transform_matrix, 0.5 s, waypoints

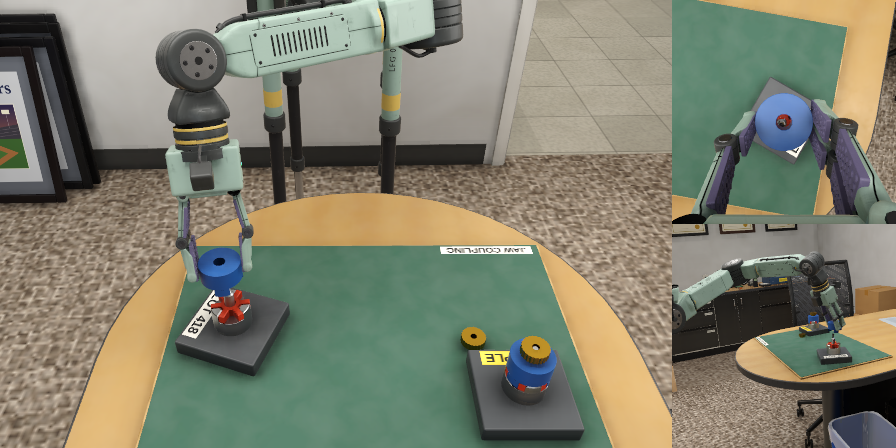R 833 -68 156, 36 10 -93, 26 -97 0, 53. Base. Camera 1368 136 674, -76 -8 -64, -9 100 -1
matrix: 0.896 0.257 0.362 0.833 0.238 -0.966 0.098 -0.068 0.375 -0.002 -0.927 0.156; gripper: 0.053
base: 0.000 0.000 0.000

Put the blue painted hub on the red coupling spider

matrix: 0.891 0.280 0.357 0.825 0.259 -0.960 0.107 -0.068 0.372 -0.003 -0.928 0.155; gripper: 0.043
